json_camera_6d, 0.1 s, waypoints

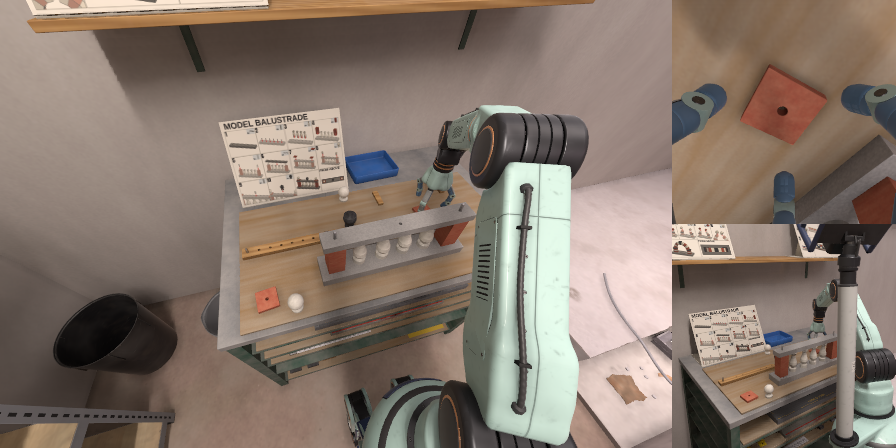R 323 -75 824, 0 65 76, 36 71 -60, 89, tips 0 -52 147, 45 26 146, -45 26 147. Base. Head -14 50. Camera 646, 0 -64 -77
{"arm": {"position": [0.323, -0.075, 0.824], "rotation": [0.933, -0.273, 0.235, 0.360, 0.714, -0.601], "gripper": 0.089, "thumb": [0.000, -0.052, 0.147], "index": [0.045, 0.026, 0.146], "middle": [-0.045, 0.026, 0.147]}, "base": [0.000, 0.000, 0.000], "head": [-0.244, 0.872]}

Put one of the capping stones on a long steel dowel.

{"arm": {"position": [0.322, -0.065, 0.834], "rotation": [0.938, -0.266, 0.222, 0.347, 0.717, -0.605], "gripper": 0.089, "thumb": [0.000, -0.052, 0.147], "index": [0.044, 0.026, 0.146], "middle": [-0.045, 0.026, 0.147]}, "base": [-0.001, 0.000, 0.000], "head": [-0.244, 0.873]}
